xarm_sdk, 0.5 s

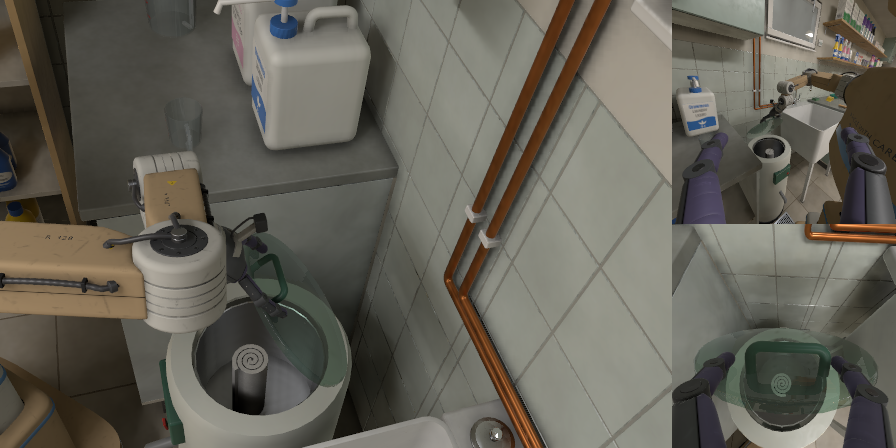R 384 -506 906, 45 -44 -78, -70 -71 0, 112, tips 0 -65 146, 0 63 147. L 264 105 1183, 6 -100 -8, -99 -7 13, 126, tips 0 75 146, 0 -74 147. Camera -154 -794 1772, 61 22 -76, 46 -88 12
right.set_servo_cartesian([384.2, -506.4, 906.0, -179.7, -38.9, -45.0])
right.set_gripper_position(754)
right.move_thumb(0.0, -65.3, 145.8)
right.move_index(0.0, 63.2, 147.3)
left.set_servo_cartesian([264.2, 104.8, 1182.7, 121.8, -81.3, -28.1])
left.set_gripper_position(850)
left.move_thumb(0.0, 74.6, 146.0)
left.move_index(0.0, -74.1, 146.5)

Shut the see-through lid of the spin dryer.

right.set_servo_cartesian([331.2, -454.2, 824.7, -180.0, -36.5, -45.5])
right.set_gripper_position(764)
right.move_thumb(0.0, -65.3, 146.8)
right.move_index(0.0, 64.9, 146.4)
left.set_servo_cartesian([264.2, 104.8, 1183.2, 122.2, -81.3, -28.6])
